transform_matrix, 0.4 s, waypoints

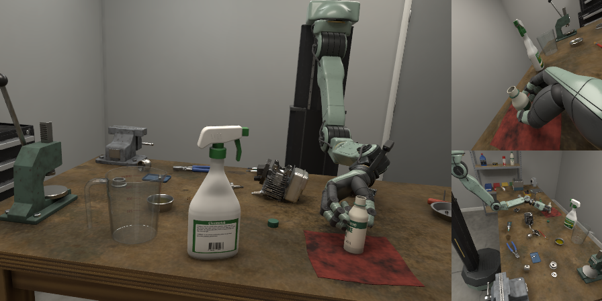R 869 -4 68, 88 16 -44, 18 -98 -1, 33, tips 20 30 148, 31 83 149, 8 82 149, -13 52 67. Camera 1612 -198 376, -96 -13 -23, -15 99 5
matrix: 0.436 0.176 0.882 0.869 0.068 -0.984 0.163 -0.004 0.897 -0.011 -0.441 0.068; gripper: 0.033; thumb: 0.020 0.030 0.148; index: 0.031 0.083 0.149; middle: 0.008 0.082 0.149; ring: -0.013 0.052 0.067

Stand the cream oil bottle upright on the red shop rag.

matrix: 0.436 0.176 0.882 0.869 0.068 -0.984 0.163 -0.004 0.897 -0.011 -0.441 0.067; gripper: 0.035; thumb: 0.020 0.029 0.148; index: 0.031 0.084 0.150; middle: 0.008 0.083 0.149
